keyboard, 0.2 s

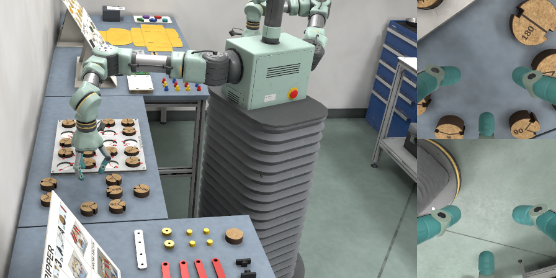R 244 753 2194, 0 100 0, 67 0 74, 59, tips 0 -38 147, 33 19 147, -33 19 146. L -311 865 1350, 0 100 0, 98 0 18, 59, tips 0 37 146, 33 -19 147, -33 -19 147. Base. Camera 932, 4 47 88, 100 -8 0

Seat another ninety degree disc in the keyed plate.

L> d10 f3 s39
